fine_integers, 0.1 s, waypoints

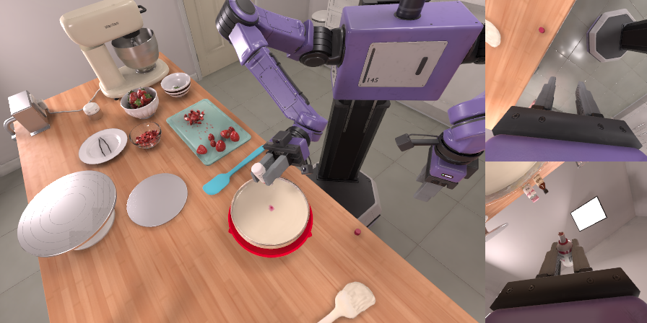R 563 -368 1134, 87 -50 6, 44 81 38, 25. L 517 -4 1066, 0 0 -100, -94 34 0, 40. Camera 883 -318 1593, -61 -17 -78, -15 98 -10
56297,-36760,113390,6674,13524,-1017,2463,51715,-433,106569,18045,-25703,-67,4020

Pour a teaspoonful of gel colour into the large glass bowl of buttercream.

56413,-36128,113590,5662,13533,-2073,1804,51722,-341,106616,18237,-25604,44,4020
